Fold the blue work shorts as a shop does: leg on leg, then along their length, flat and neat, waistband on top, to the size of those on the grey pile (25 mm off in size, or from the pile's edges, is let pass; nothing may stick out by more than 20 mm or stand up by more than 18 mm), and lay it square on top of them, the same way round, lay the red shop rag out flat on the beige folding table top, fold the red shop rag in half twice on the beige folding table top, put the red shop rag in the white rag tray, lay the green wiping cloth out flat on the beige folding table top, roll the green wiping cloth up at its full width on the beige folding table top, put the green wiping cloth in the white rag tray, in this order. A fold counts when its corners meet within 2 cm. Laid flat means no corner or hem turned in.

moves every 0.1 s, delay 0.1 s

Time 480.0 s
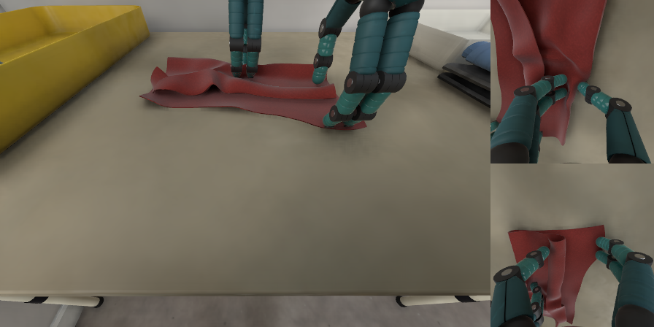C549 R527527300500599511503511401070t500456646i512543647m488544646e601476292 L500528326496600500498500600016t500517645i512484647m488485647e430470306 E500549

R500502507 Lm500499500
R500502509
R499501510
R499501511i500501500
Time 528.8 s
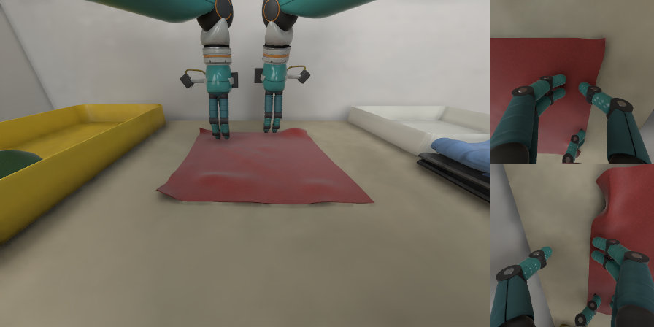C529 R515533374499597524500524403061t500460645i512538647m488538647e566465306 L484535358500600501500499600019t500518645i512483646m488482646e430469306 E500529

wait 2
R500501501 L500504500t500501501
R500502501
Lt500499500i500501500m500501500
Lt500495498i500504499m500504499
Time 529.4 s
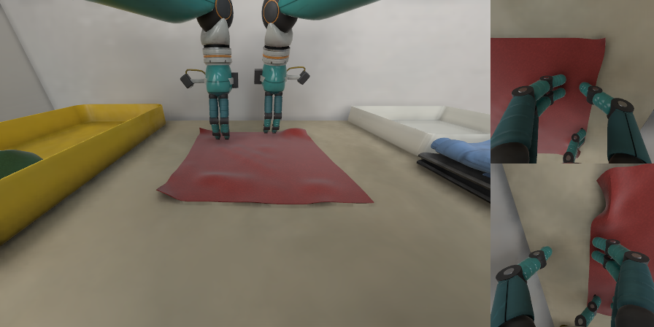C529 R515533374499597524500524403061t500460645i512538647m488538647e566466306 L484535358500600501500499600020t500519645i512483646m488482646e430469306 E500529

Lt500494498i500505499m500505499
hold
Lt500499500i500501500m500502500
hold
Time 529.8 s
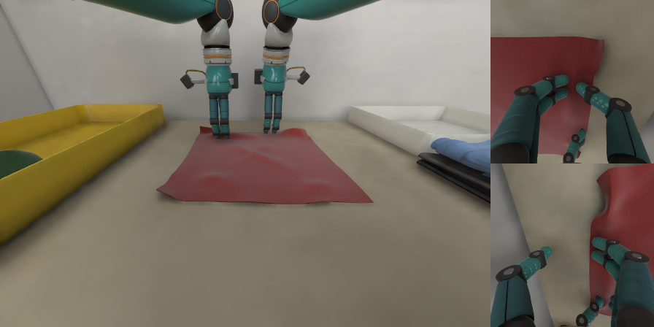C529 R515533374499597524500524403061t500460645i512538647m488538646e566466306 L484536358500600501500499600011t500514644i512487645m488486645e430469306 E500529

Lt500502501i500499501m500500501
R501501501 Li500498501m500499501
R503501501 Lt500502501
R507502500
R509501500 Lt500502501
R511501501
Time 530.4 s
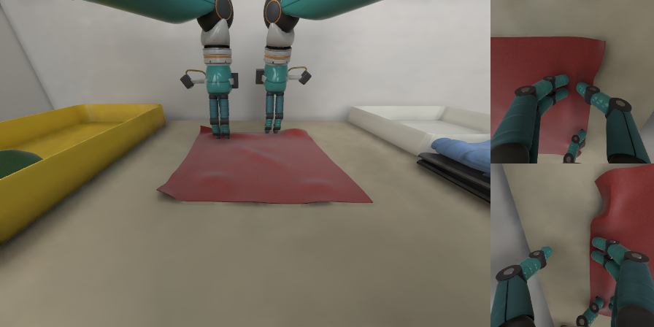C529 R516533374499597524500524403060t500460645i512538646m488538646e567466306 L484536358501600501500499600012t500515644i512487645m488486646e430469306 E500529

R512502501
R513502500
R513501500
R514502501 Lm500499501
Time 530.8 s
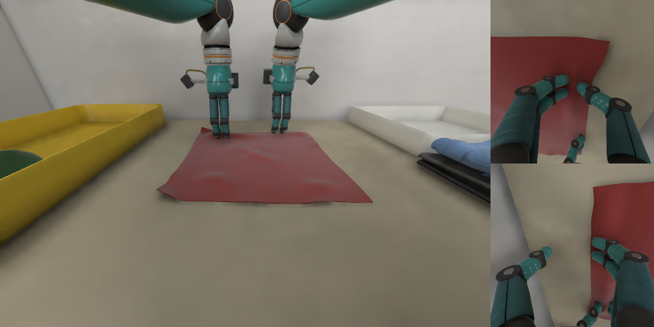C529 R521533374499597524500524403060t500460645i512537646m488538646e571466305 L484535358501600501500499600012t500516644i512486645m488486646e430469306 E500529

R513502501
R513501501i500501500
R513501500
R513501500
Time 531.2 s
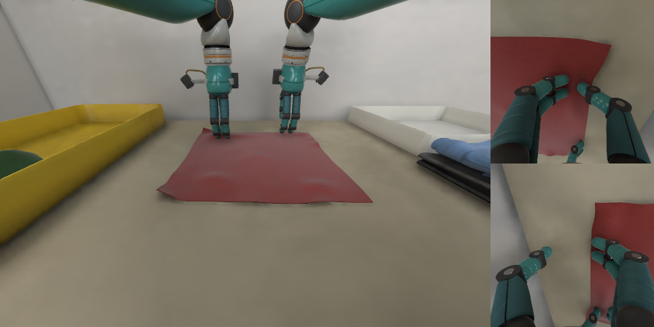C529 R527533374499597524500524403060t500460645i512537646m488538646e576465304 L484535358501600501500499600013t500517645i512486645m488486646e430469306 E500529

R513502501i500502501m500501501 L499503500500500501500
R512502501
R513501500
R514502500m500501500
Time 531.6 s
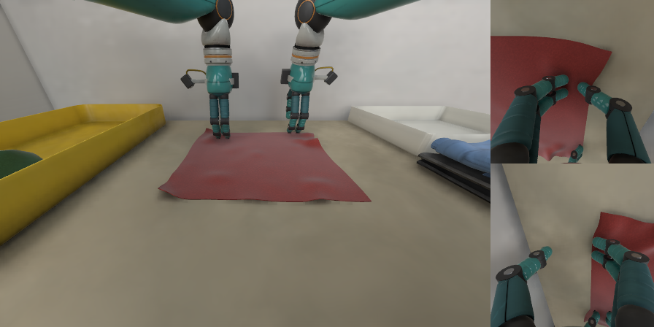C529 R532533374499597524500524403060t500460645i512538647m488538647e580465303 L484535358500600501500499600013t500517645i512486646m488487646e430469306 E500529

R513502500i500501500
R513502501
R513502501
R513501500
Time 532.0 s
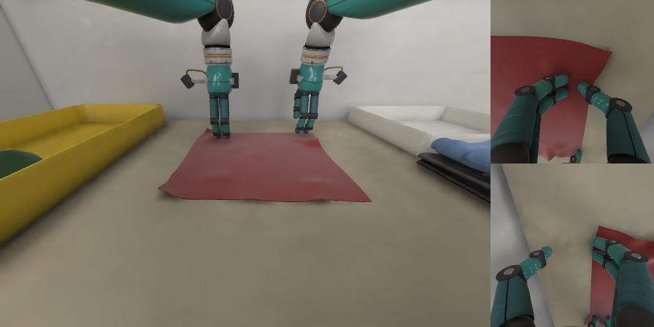C529 R537533374499597524500524403061t500460645i512538647m488538647e583465302 L484535358500600501500499600013t500517645i512486646m488487646e430469306 E500529

R512501500
R510502501
R508501501
R506501500i500500499
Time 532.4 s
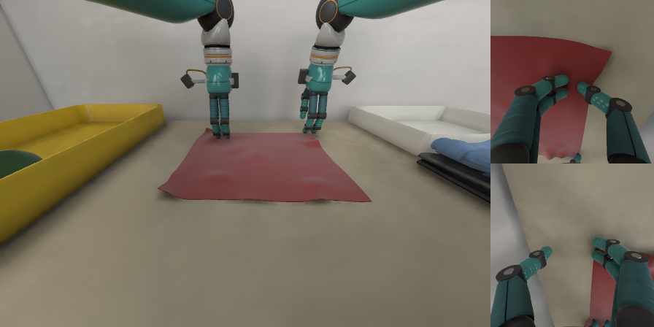C529 R542533374499597524500524403061t500460645i512539647m488538647e587465301 L484535358500600501500499600013t500517645i512486646m488487646e430469306 E500529

Ri500499500
hold
hold
R500492501t500505500i500495500m500495500 L499494500t500501500i500498501m500497501
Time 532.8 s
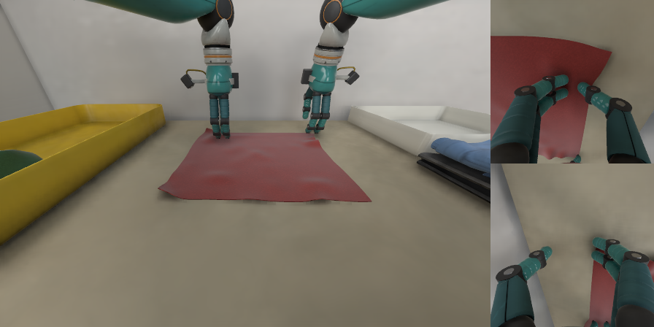C529 R544533374499597524500524403060t500460645i512538647m488538647e588465300 L484535358500600501500499600013t500517645i512486646m488487646e430469306 E500529

R501483500500501500500 L499485500500499500500t500506500i500493501m500493501
R500479496498506501500t500505500i500495500 L500479500500493500500t500511501i500488501m500488501
R499481490496512502500t500505500i500495500m500495500 L501480500500487500500t500512500i500487500m500487500
R499483479495515502500t500505500i500495500m500496500 L504482500499484500500i500490500
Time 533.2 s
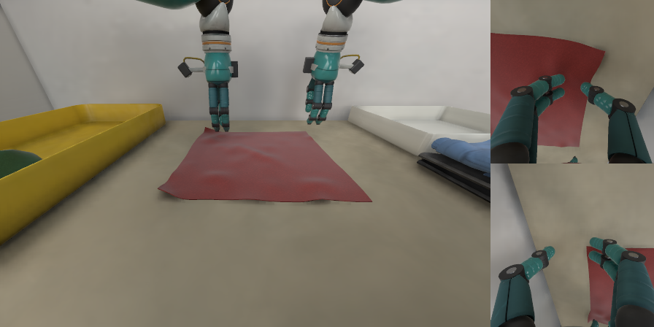C529 R544526373500598522493522403051t500465645i512533647m488533647e588463300 L484529358500600501492499600028t500524646i512479647m488479647e430466306 E500529

R500485468495517503500t500503500i500498500m500497500 L505484500499483500500
R500488462495518503500t500508499i500494499m500494499 L507486500500482500500
R499491459494517503500t500503499i500497499m500498499e519489489 L507489499499482500500
R499494459494517503500t500501500i500499500m500499500 L506492500499482500500
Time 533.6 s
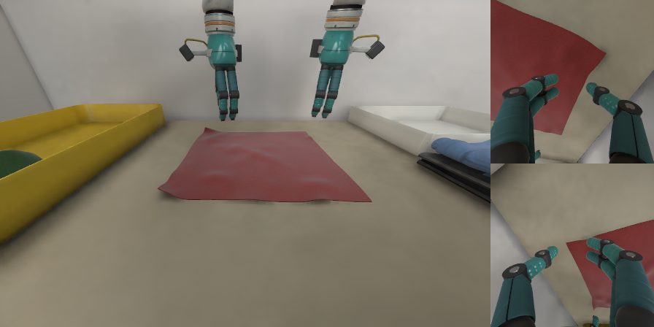C529 R544520358501599515467514407040t500471645i512529646m488528646e595459297 L486522358500600501466499594042t500530645i512471647m488471647e432463306 E500529

R499495461494518503500t500497500 L506493501500482500500
R498497465495518502500t500498501m500501501 L507495500500482500500
R495498469497518501500 L507496500500482500500
R492498472498518501500 L507497501500482500500e507495501
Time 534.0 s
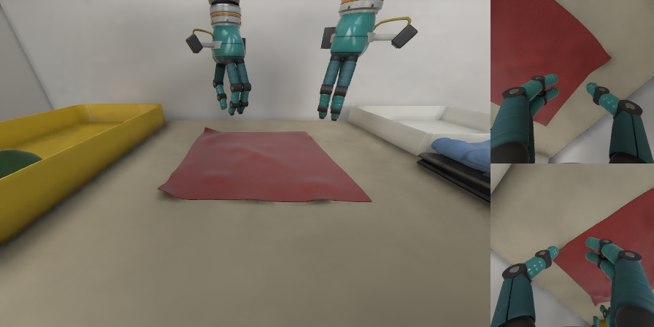C529 R543518341500600508443507418041t500470645i512528647m488529647e602455292 L489519358500600500442500581042t500530645i512471647m488471647e435461306 E500529

R488498474498519501500e501495499 L507497500500482500500
R484497474498519501500 L508496499500482500500
R481496474498518501500 L508495499500482500500
R479499474498518501500 L508498499500481500500
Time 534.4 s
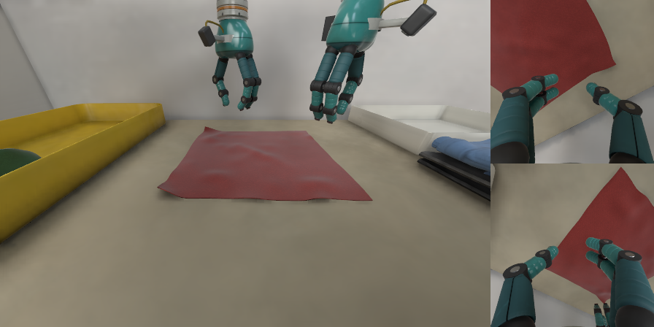C529 R536515332501600506422504438042t500470646i512528647m488529647e602452294 L492516360500600500422500562042t500530645i512471647m488471647e437457309 E500529

R476499475498519501500 L509497500500481500500
R473499476498519501500 L510498500500482500500
R471498476498518501500 L510498500500482500500
R469498477498518501500 L510499500500482500500
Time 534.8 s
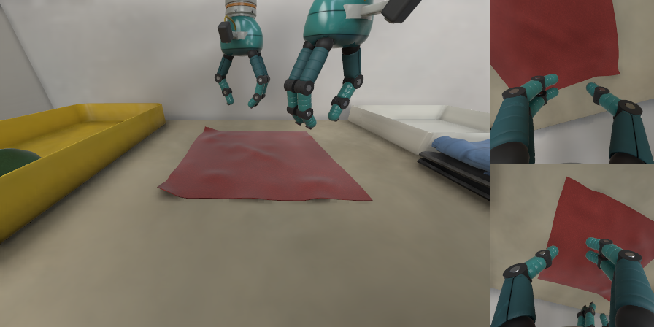C529 R525514320501600503407502462042t500470646i512528647m488529647e597451297 L496515360500600500407500537042t500530645i512471647m488471647e441457309 E500529

R468499479498519501500e475497512 L510499500500482500500
R468500480499518501500 L509500500500483500500
R470500482499516501500 L509500500500484500500
R476500487499512501500 L508500500500487500500
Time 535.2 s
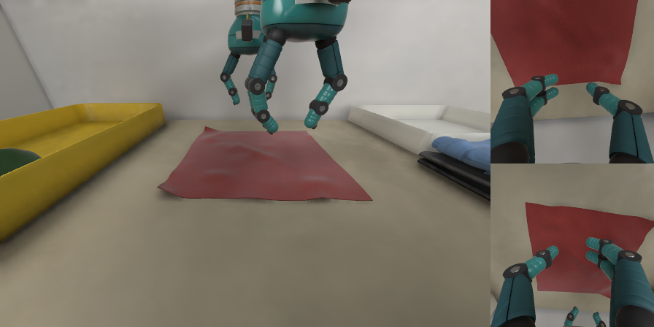C529 R511514311500600502401501488042t500470646i512528647m488529647e586450302 L500514360500600500401500511042t500530645i512471647m488471647e446457309 E500529

R483500491499509500500 L506500500500491500500
R491500495499505500500 L503499500
hold
hold
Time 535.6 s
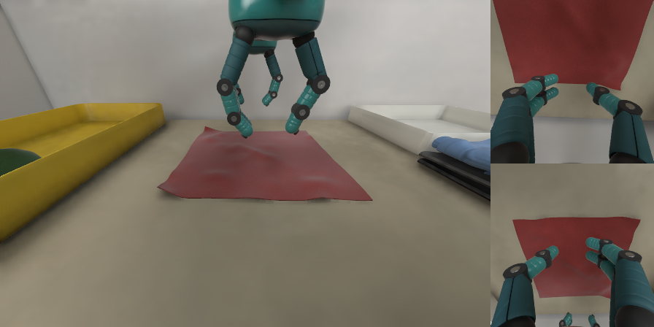C529 R505514307500600500400500500042t500470646i512528647m488529647e579451305 L502514360500600499400500500042t500530645i512471647m488471647e449457308 E500529

hold
hold
R499506499500500501500 L501507502
R498513497 L502514503500500499500
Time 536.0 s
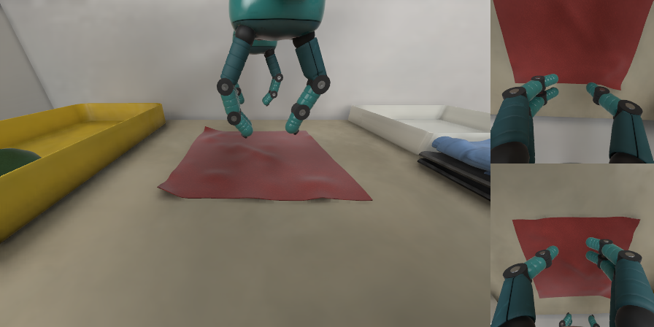C529 R505514308500600500400500500042t500470646i512528647m488529647e579451305 L502514360500600500400500500042t500530645i512471647m488471647e448457308 E500529

R498520496500500501500 L502521503
R497525497501500501500 L502524503501500499500e501510500
R498527497 L502527501501500499500
R498526498500500501500e498512501 L502526500
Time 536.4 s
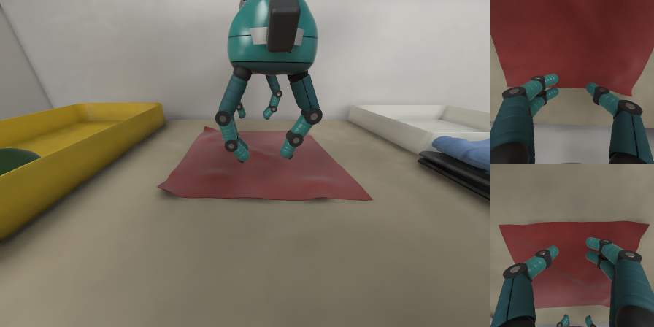C529 R504523306499600501400499500042t500470646i512528647m488529647e579456305 L503523362501600500400501500042t500530645i512471647m488471647e450461308 E500529

R499522499 L500522500
R500516499 L500516500
R500509499 L499510500
hold
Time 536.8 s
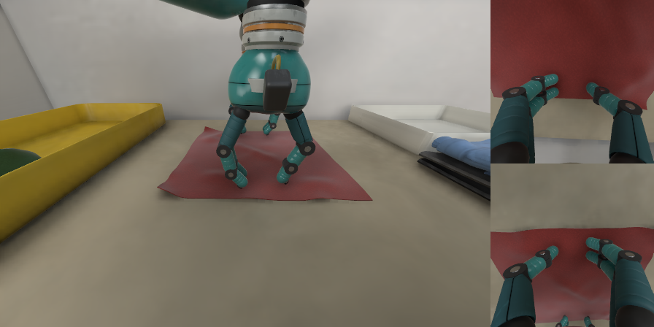C529 R503532305498600501400498500042t500470646i512528647m488529647e578461306 L503533362502600500400502500042t500530645i512471647m488471647e450467308 E500529

hold
hold
R500501500
R500502500 L500502500
R500503500 L500503500
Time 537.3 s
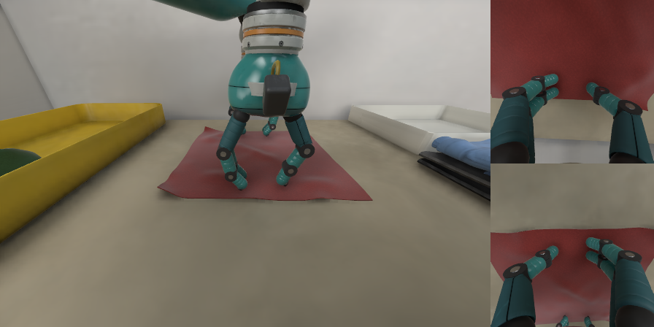C529 R503533305498600501400498500042t500470646i512528647m488529647e578461306 L503533362502600500400502500042t500530645i512471647m488471647e450467308 E500529

R500503500 L500504500
R500503500 L500504500
R500503501
R500504501i500501500 L500504500t500500501
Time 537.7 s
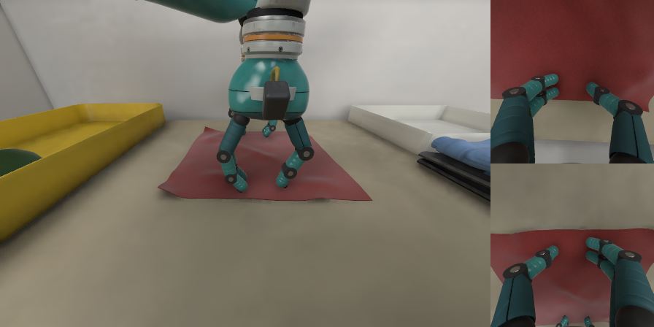C529 R504535303498600501400498500042t500470646i512528647m488529647e579464304 L504535359502600501400502499042t500530645i512471647m488471647e451469305 E500529

Lm500499500
R500503500
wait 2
Rt500505500i500496500m500495500 Lt500495500i500505500m500505500
hold
Ri500495500m500494500
R500502501t500505500i500496500m500494500 L501503500t500495500i500505500m500505500
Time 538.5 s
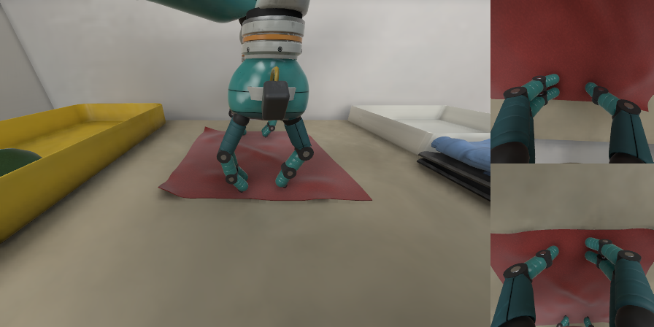C529 R503533306498600501400498500038t500471646i512526646m488526647e578462306 L503533362501600501400501500037t500528645i512474647m488474646e451467308 E500529

Rt500505500i500496500m500494500 Lt500495500i500505500m500505500
Rt500505500i500496500m500494500 Li500505500
Rt500505500i500496501m500494500 Lt500496500i500505500m500505500
Rt500505500i500496501m500494500 Lt500496500i500505500m500505500
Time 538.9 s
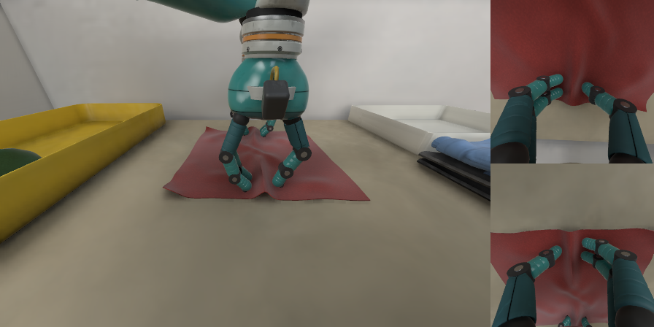C529 R503533306498600501400498500028t500476646i512522646m488520647e578462306 L503533362501600501400501500027t500523645i512479647m488479646e451467308 E500529

R500503500t500506500i500495500m500494500 Lt500496500i500505500
Rt500506500i500495500m500494500 Lt500496500i500505500m500504500
Rt500505500i500495500m500494500 Lt500496500i500505500m500504500
Rt500506500i500495500m500494500 L500504500t500496500i500505500m500504500
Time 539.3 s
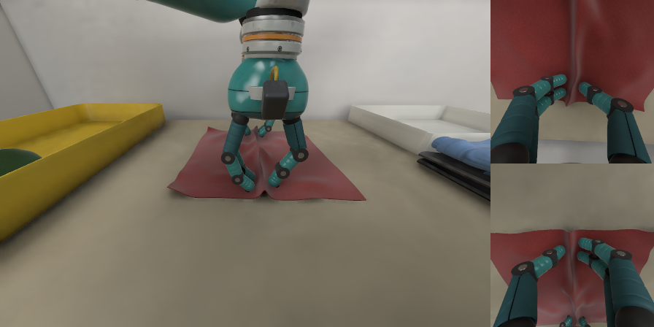C529 R503533306498600501400498500017t500481646i512517647m488514647e578462306 L503533362502600501400502500018t500518645i512484647m488483646e451467308 E500529

R500502500t500506500i500495500m500494500 Lt500496500i500505500m500504500
Rt500506500i500495500m500494500 Li500505500m500504500
Rt500506500i500495500m500494500 Lt500497500i500504500m500504500
R501503500t500506500i500495500m500494500 L499503500t500497501i500504501m500504501
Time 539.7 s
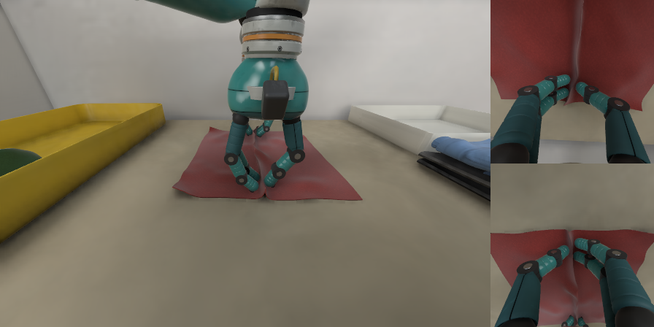C529 R503533306498600501400498500004t500488646i512511646m488508647e578462306 L503533362502600501400502500008t500514645i512489646m488488646e451468308 E500529

Rt500506499i500495500m500494499 Lt500497501i500504501m500504501
Rt500502499i500495500m500497499 Lt500496500i500505500m500504500
Ri500494500m500498499 Lt500495500i500506500m500506500
Ri500493499 L500504500t500495500i500506500m500506500
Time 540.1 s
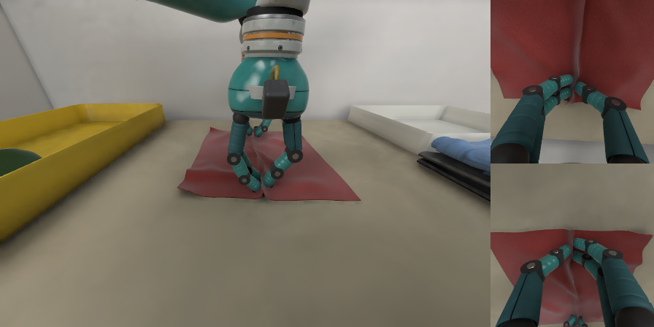C529 R504535303498600501400498499000t500489647i512508647m488505648e579463304 L504535359502600501400502499001t500511646i512493647m488492647e451469306 E500529

Rt500505498i500497498m500496498 Lt500495500i500505500
Rt500511495i500494496m500491496 Lt500496498i500504498m500504498
Rt500517493i500490495m500487494 Lt500489495i500509496m500509496
Rt500518491i500488494m500486493 Lt500483492i500514494m500513494
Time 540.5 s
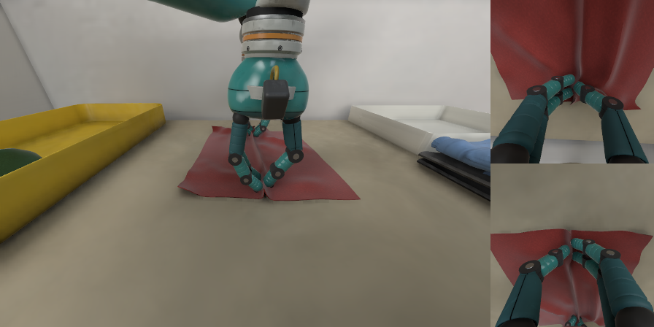C529 R503533306498600501400498500000t500489646i512506647m488505647e578462306 L503533362502600501400502500000t500510647i512496648m488495648e451467308 E500529

Rt500518492 Lt500482491i500515493m500514493
hold
Li500514493
Lm500513494
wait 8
R500498501 L500499500
R500493500 L500494500
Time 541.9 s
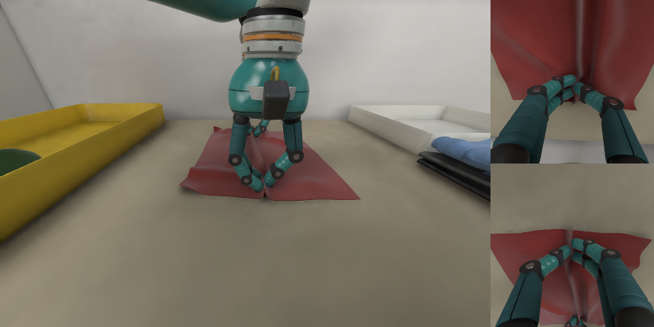C529 R503533306498600501400498500000t500490646i512506646m488505647e578462306 L503533362502600501400502500000t500509646i512497647m488496647e451467308 E500529

R499486500500501499500 L499486501
R499480499 L498481500500500501500
R499476500500500499500 L498478500
R500475500 L499477499499500501500
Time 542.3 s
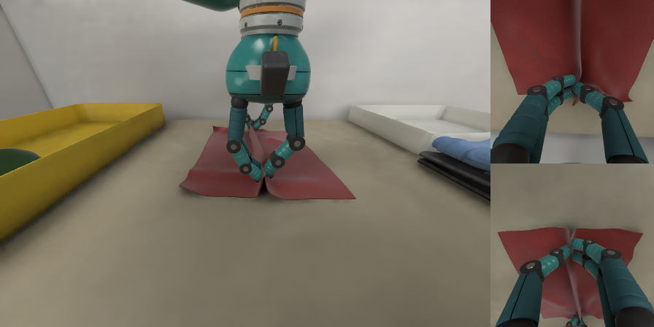C529 R503527305499600501400499501000t500490646i512506646m488505647e578459306 L503528362501600500400501500000t500509646i512497647m488496647e450464308 E500529

R500475500 L498476500
R499474499 L497475500
R497474499 L496474500
R495475499i500489495e494483499 L496474501
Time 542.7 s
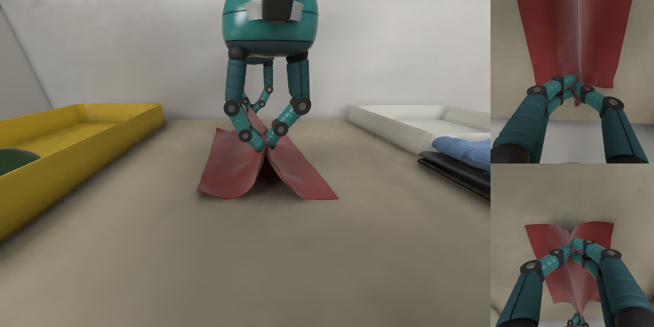C529 R503516305499600501400499500000t500491646i512505646m488505647e578453305 L502517362500600500400500500000t500509646i512497647m488496647e449459308 E500529

R494477499 L495478500
R493479500 L494480500
R490482500 L491483500
R487484500 L488484501
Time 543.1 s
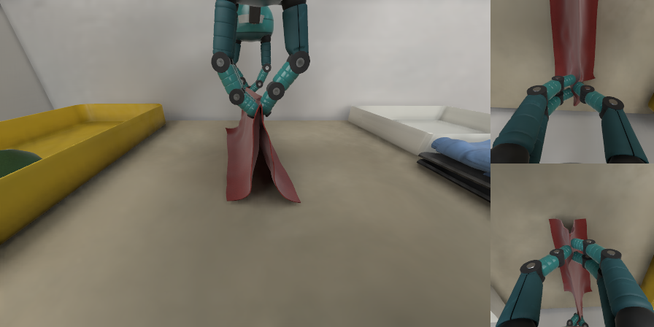C529 R501508303499600501400499500000t500491646i512505646m488505647e576448303 L500509359500600499400500499000t500509646i512497647m488496647e449456306 E500529

R483486499 L483486501e485489500
R479488499 L479487501
R477490499 L476490500
R477492500 L476492500
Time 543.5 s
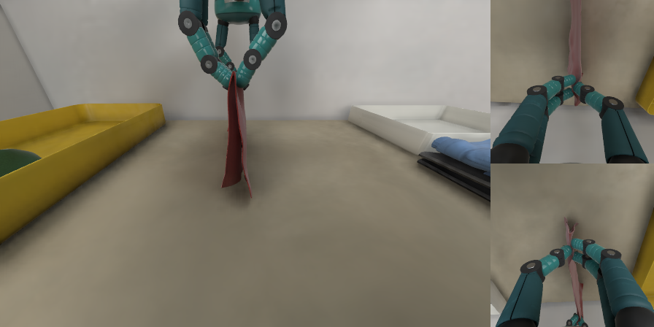C529 R494501303499600501400499500000t500491646i512505646m488505647e569445304 L493502359500600500400500499000t500509646i512497647m488497647e442451306 E500529

R481494500 L480495501
R486496500 L485498501
R492498500 L492500500
R497500499 L497500500
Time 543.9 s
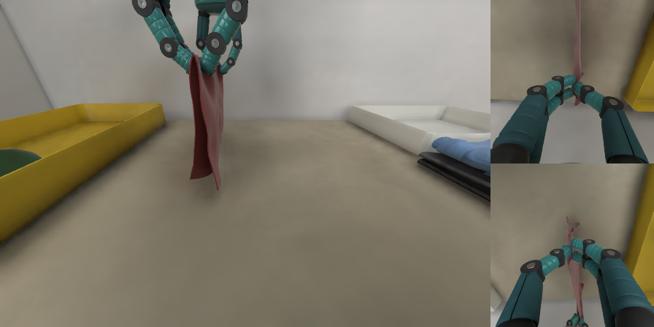C529 R486498303500600500400500500000t500491646i512505646m488505647e560443304 L485499359500600500400500499000t500509646i512497647m488497647e434450305 E500529

hold
hold
hold
hold
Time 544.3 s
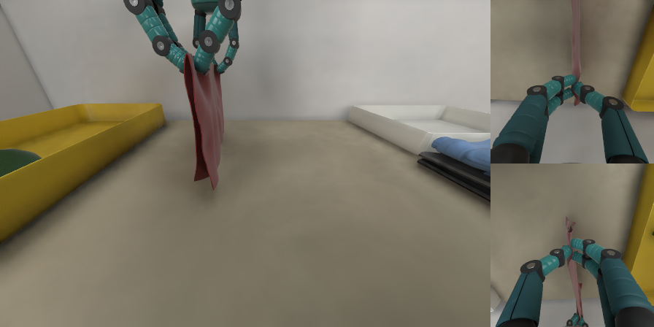C529 R485498303499600501400499500000t500491646i512505646m488505647e559443304 L484499359500600499400500499000t500509646i512497647m488497647e433450305 E500529

hold
hold
hold
hold
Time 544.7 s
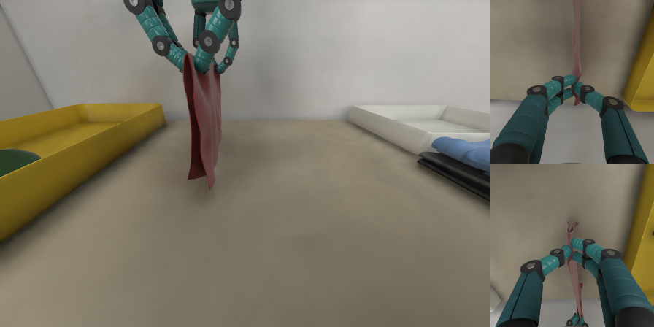C529 R485498303499600501400499500000t500491646i512505646m488505647e560443304 L484499359500600499400500499000t500509646i512497647m488497647e433450305 E500529

hold
hold
hold
hold
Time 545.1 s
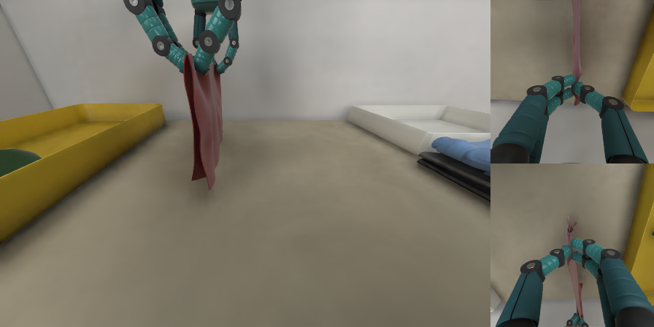C529 R485498303499600501400499500000t500491646i512505646m488505647e560443304 L484499359500600499400500499000t500509646i512497647m488497647e433450305 E500529

hold
hold
hold
hold
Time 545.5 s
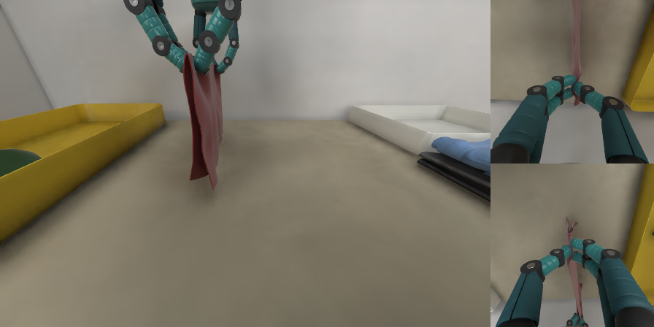C529 R485498303499600501400499500000t500491646i512505646m488505647e560443304 L484499359500600499400500499000t500509646i512497647m488497647e433450305 E500529

hold
hold
hold
hold
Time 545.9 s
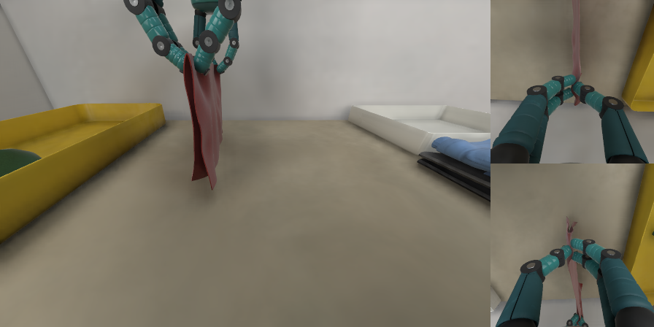C529 R485498303499600501400499500000t500491646i512505646m488505647e560443304 L484499359500600499400500499000t500509646i512497647m488497647e433450305 E500529

hold
hold
hold
hold
hold
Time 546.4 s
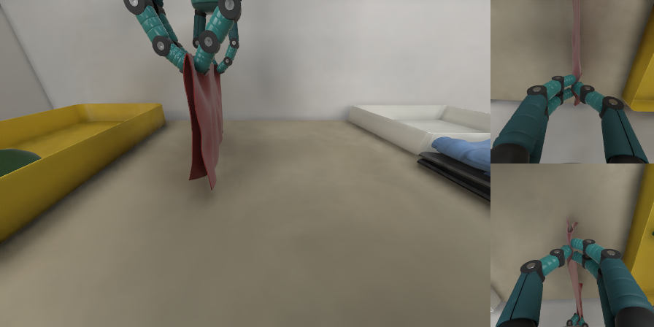C529 R485498303499600501400499500000t500491646i512505646m488505647e560443304 L484499359500600499400500499000t500509646i512497647m488497647e433450305 E500529

R497501500 L497500500
R492501500 L492499500
R486501499e486495499 L487499499
R482501498500500499500 L483499498
R481500497 L481499497
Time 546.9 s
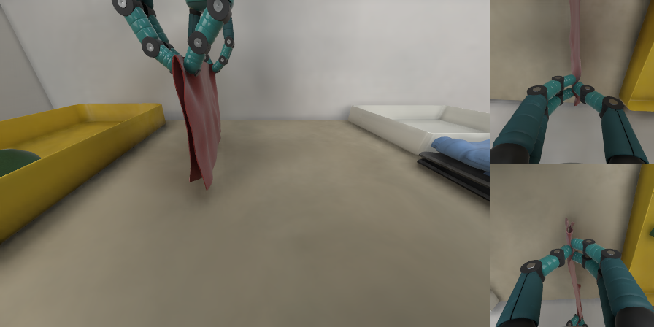C529 R481498302499600500400499500000t500491646i512505646m488505647e556442304 L481498359500600499400500499000t500509646i512497647m488497647e430450305 E500529

R481500496 L480500496
R480500496 L480500496
R479500495 L480500496
R478501493 L478501494e477497493
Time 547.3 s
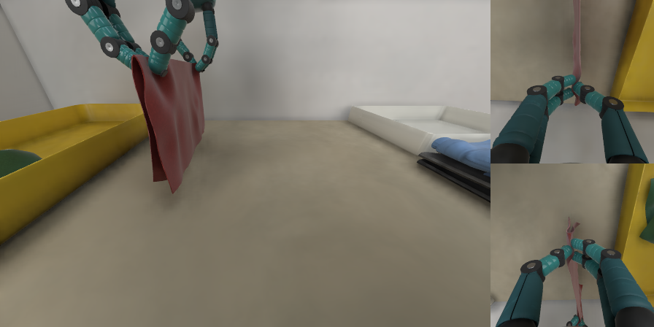C529 R473498301500600500400500500000t500491646i512505646m488505647e547442303 L472498357500600500400500499000t500509646i512497647m488497647e421450303 E500529

R478502492 L478502492
R484504493 L483504493
R491506496m500487494 L491506496
R503513498 L503512498
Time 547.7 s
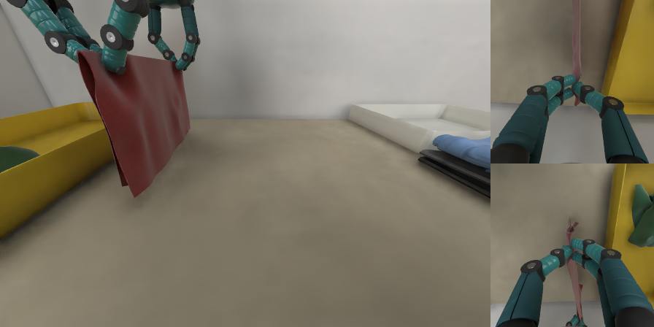C529 R463496301500600500400500500000t500492646i512505646m488505647e537441305 L463496357500600500400500500000t500509646i512497647m488497647e411447303 E500529

R512517499e513506504 L513516499
R517515499499500502500 L517515500500501502500
R518512499500500504500 L517512501501501503500
R519512498500500504500 L518512501500500504500
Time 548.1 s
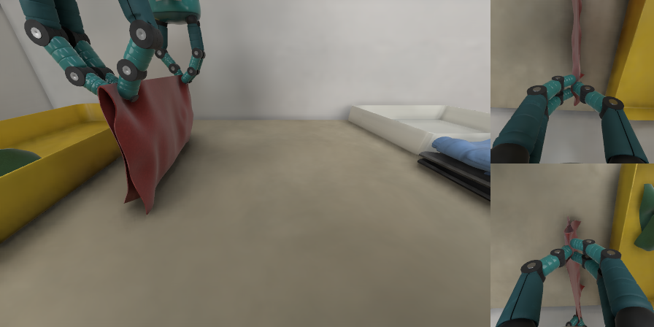C529 R468504298499600500400499500000t500492646i512505646m488504647e543445303 L467504353499600500400499500000t500509646i512497647m488497647e414452301 E500529

R519510499500500504500 L519510501500500504500
R518510500500500504500 L518509501501500504500
R516510500499500503500 L515509501501500504500
R512508499499500502500 L511508500500500503500
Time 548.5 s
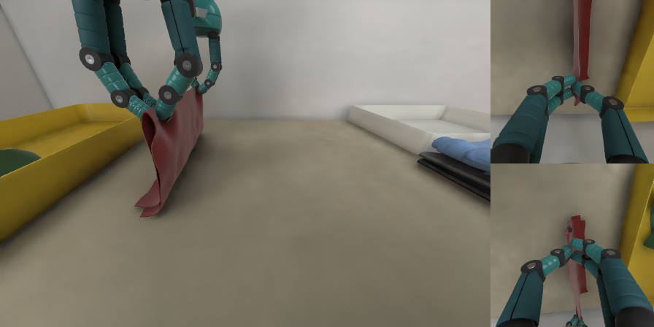C529 R476509297493600501400493500000t500492646i512505646m488504647e554450305 L475509353493600500400493500000t500509646i512497647m488497647e423454304 E500529

R508507499500500502500 L508506501500500502500
R504504499 L504503501
hold
hold
